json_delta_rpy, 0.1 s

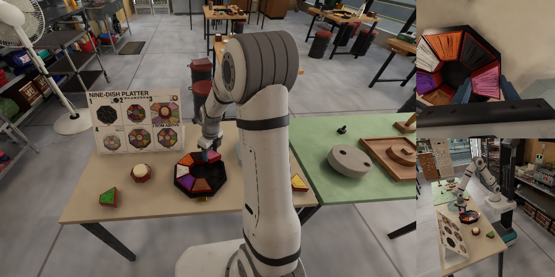R 517 57 871, -1 0 -100, 67 -74 -1, 55. Base. Camera 5 139 1486, 70 -10 -71, -14 -99 0

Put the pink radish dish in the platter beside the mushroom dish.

{"arm": {"position": {"x": -0.4, "y": 0.1, "z": -1.8}, "grip": 0.41}}
